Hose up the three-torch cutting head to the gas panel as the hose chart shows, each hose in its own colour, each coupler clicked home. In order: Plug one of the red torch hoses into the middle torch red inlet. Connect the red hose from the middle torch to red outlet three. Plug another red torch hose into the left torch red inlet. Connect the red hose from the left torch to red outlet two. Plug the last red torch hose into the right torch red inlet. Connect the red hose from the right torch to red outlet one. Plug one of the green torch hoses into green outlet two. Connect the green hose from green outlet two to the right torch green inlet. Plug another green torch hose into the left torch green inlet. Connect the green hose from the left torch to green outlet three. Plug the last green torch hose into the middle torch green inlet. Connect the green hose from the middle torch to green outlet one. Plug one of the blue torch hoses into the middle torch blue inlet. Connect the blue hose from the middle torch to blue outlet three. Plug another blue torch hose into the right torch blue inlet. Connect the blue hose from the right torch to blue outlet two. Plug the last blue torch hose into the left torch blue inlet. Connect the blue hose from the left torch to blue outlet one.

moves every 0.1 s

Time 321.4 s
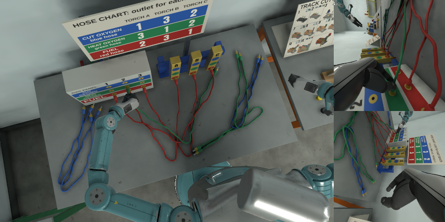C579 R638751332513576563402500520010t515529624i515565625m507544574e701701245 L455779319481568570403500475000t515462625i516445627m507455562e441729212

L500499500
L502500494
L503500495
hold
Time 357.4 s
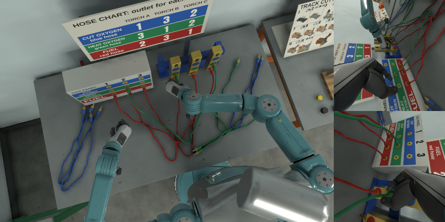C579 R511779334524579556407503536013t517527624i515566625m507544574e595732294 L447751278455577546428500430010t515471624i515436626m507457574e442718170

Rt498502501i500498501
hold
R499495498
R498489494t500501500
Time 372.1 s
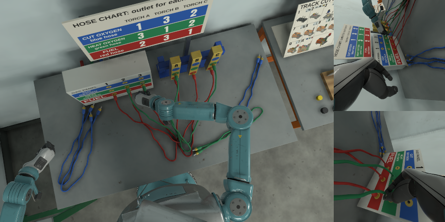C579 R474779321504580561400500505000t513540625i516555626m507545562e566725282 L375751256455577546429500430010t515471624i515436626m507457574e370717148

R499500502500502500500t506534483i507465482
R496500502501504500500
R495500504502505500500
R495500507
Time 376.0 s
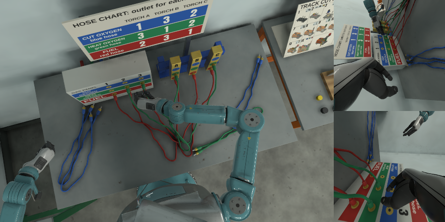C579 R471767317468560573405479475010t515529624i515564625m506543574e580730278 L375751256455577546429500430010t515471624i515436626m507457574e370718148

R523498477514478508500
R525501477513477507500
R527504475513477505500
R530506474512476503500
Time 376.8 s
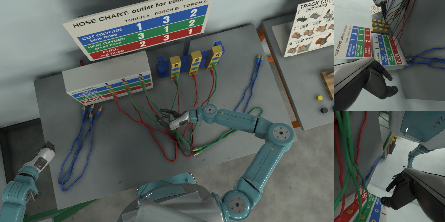C579 R492769295420532551443489419010t515529624i515564625m506543574e605728265 L375751256455577546429500430010t515471624i515436626m507457574e370718148

R539518470508474494500
R539518471508474493500
R540519472506474491500
R543520473505474489500
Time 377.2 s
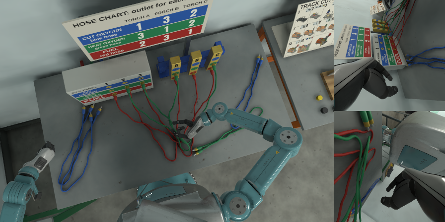C579 R510778279409536519481504402010t515529624i515564625m506543574e610725261 L375751256455577546429500430010t515471624i515436626m507457574e370718148

R547520474504475488500
R550521475503475487500
R552522475501475485500
R552523476500475483500
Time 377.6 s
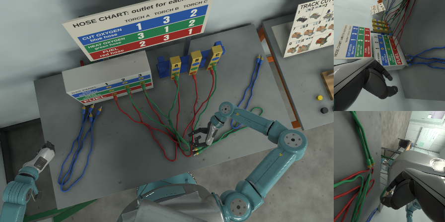C579 R528786269413549493513509401010t515529624i515564625m506543574e613723258 L375751256455577546429500430010t515471624i515436626m507457574e370718148

R546523480499477483500
R538522489498480483500
R526519496498484486500
R515514500498489490500e486498514
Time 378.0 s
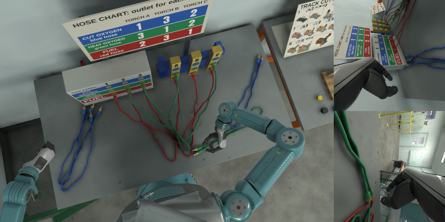C579 R548796260435568465546499411010t515529624i515564625m506543574e610723261 L375751256455577546429500430010t515471624i515436626m507457574e370718148

R506509501499494494500
hold
hold
hold
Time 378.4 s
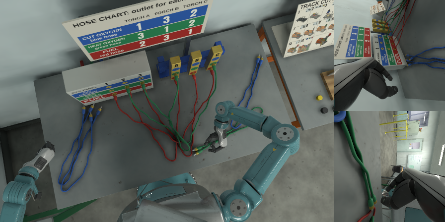C579 R550799260440570461551496414010t515529624i515564625m506543574e607723263 L375751256455577546429500430010t515471624i515436626m507457574e370718148

R497509494
R495519489
R494526489
R495527493
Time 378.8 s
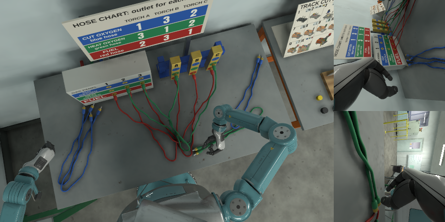C579 R548805257440570461551496414010t515529624i515564625m506543574e606726265 L375751256455577546429500430010t515471624i515436626m507457574e370718148

R497522497
R499515500
R498507504
R496503507
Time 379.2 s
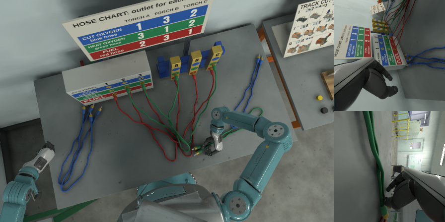C579 R547812257440570461551496414007t511531623i515564625m506543574e603729266 L375751256455577546429500430010t515471624i515436626m507457574e370717148

R496502506t504502501i500496500
Rt504502501
Rt504502501i501496500
Rt504503501i501495500
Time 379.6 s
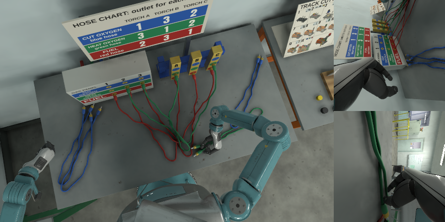C579 R547812258440570462551496414004t511534624i515562626m506543574e602729267 L375751256455577546429500430010t515471624i515436626m507457574e370717148

Rt504503501i501495500
Rt504504501i501494500
Rt504506500i501493499
Rt504507500i501492499
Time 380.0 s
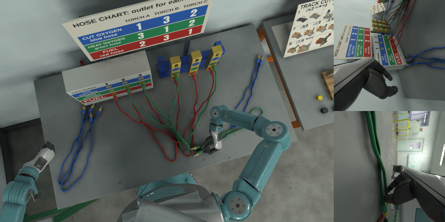C579 R547811258440570461551496414000t514538625i515560626m506543574e602729267 L375751256455577546429500430010t515471624i515436626m507457574e370718148

Rt501507500i501491499
Rt501507500
Rt501505499i501491498
Rt503516495i504480494m500500499
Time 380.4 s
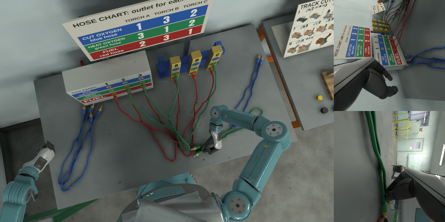C579 R547811258440570461551496414000t513540626i515559627m506543574e602729267 L375751256455577546429500430010t515471624i515436626m507457574e370718148

Rt504529489i506469487m500500497
Rt506538482i508461480
Rm500500497
Rm500500497
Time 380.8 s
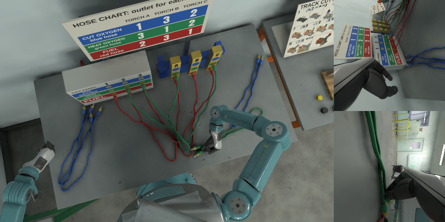C579 R547812258440570461551496414000t514541626i516557627m506543571e602729267 L375751256455577546429500430010t515471624i515436626m507457574e370718148

Rm500500497
Rm500500497
Rm501500497
R500497500m501500497
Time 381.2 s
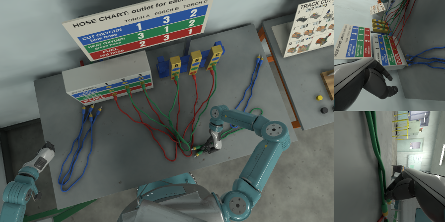C579 R547811258440570461551495414000t514542626i516557627m506543567e602729267 L375751256455577546429500430010t515471624i515436626m507457574e370718148

R500491500501501500500m500500497
R500478501501506500500t505534485i507464483m500500497
R501468503501513499500t504526490i506471488
R501461509501520499500t503522492i504476491m500501498
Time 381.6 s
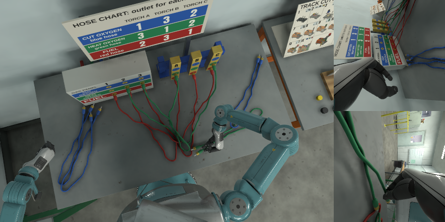C579 R547802259437572470539497408000t514541626i516557627m507544564e608725263 L375751256455577546429500430010t515471624i515436626m507457574e370718148

R500459515500524499500t504525491i505473489
R499459519500525499500t504528489i506470487m500501499
R499459520500526499500t504531487i506467485
R498459522500526499500t505534485i507464483
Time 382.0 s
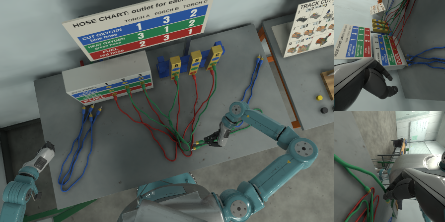C579 R546784268432573496503497400000t513542626i516557627m507545563e619720251 L375751256455577546429500430010t515471624i515436626m507457574e370718148

R498461525500526499500t506537483i508461480
R498466530500526498500
R499472534500526498500
R497480540500526499500t505533485i507464483
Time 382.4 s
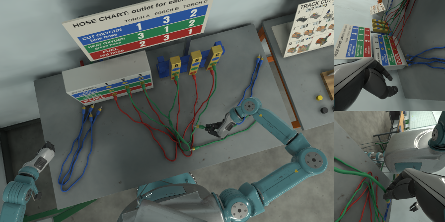C579 R546771283437575521465498406000t513542626i516557627m507545563e623718243 L375751256455577546429500430010t515471624i515436626m507457574e370718148

R496488544500526499500t506536483i508461480
R495496546500526498500e496495509
R494501547500526498500e493493512
R494503547500526498500
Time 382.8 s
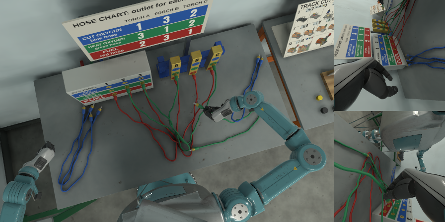C579 R544769303451577542433498426000t513542626i516557627m507545563e622716246 L375751256455577546429500430010t515471624i515436626m507457574e370717148

R494506545499526498500
R494508543499526499500
R493510542499526499500
R492513539499525499500
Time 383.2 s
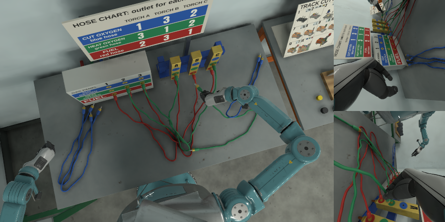C579 R542773322472578555410499456000t513542626i516557627m507545562e617715253 L375751256455577546429500430010t515471624i515436626m507457574e370717148

R490514535500523499500
R491514528500518499500
R492512521500512499500e485494516
R494509514
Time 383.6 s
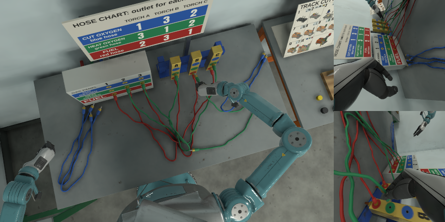C579 R539778333486579559403499477000t513542626i516557627m507545562e611713260 L375751256455577546429500430010t515471624i515436626m507457574e370717148

R496505509
R499503504t506533485i507464483
R499501501500500500500t504526490i505471488m500501499
Rt504520493i504477492
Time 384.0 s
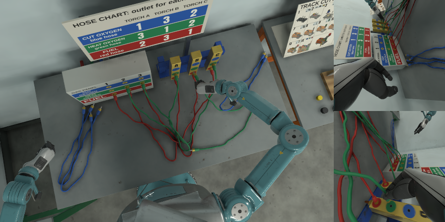C579 R538779335486579560403499478000t513541626i516557627m507545562e609714262 L375751256455577546429500430010t515471624i515436626m507457574e370717148

hold
hold
Rm500499501
hold
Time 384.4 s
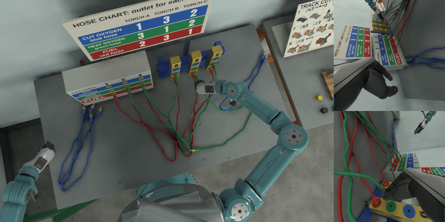C579 R538779335486579560403499478000t513541626i516557627m507545562e609714262 L375751256455577546429500430010t515471624i515436626m507457574e370717148

hold
R503496502
R504494504
R503494505
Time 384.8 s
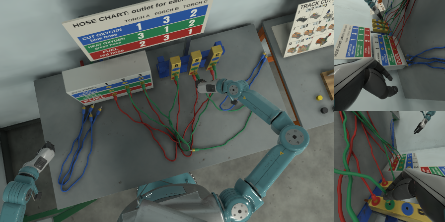C579 R539778336486579560403499478000t513541626i516557627m507545563e609713262 L375751256455577546429500430010t515471624i515436626m507457574e370717148

R501497505
R499499505
R498500506
R498500506
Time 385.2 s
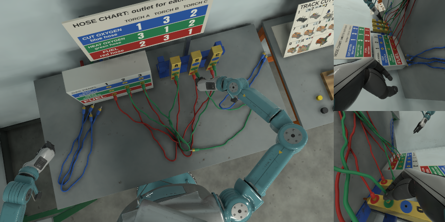C579 R539777338486579560403499478000t513541626i516557627m507545563e608713263 L375751256455577546429500430010t515471624i515436626m507457574e370717148

R499500505
R499501503
Rt504524491i504475490
Rt504527489i505472488
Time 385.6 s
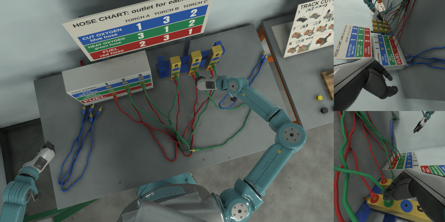C579 R538777339486579559403499478000t514541626i517557627m507545563e607714264 L375751256455577546429500430010t515471624i515436626m507457574e370717148

R500500502t505530488i506469486
Rt504533486i505466484
Rt505536484i506463482
Rt506537483i507462481
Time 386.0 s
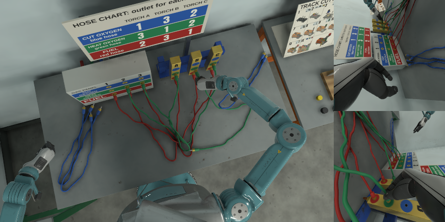C579 R539777339486579559403499478000t513541626i516557627m507545563e607714264 L375751256455577546429500430010t515471624i515436626m507457574e370717148

hold
hold
R496504501507508501500
R492508501512513503500i507462480
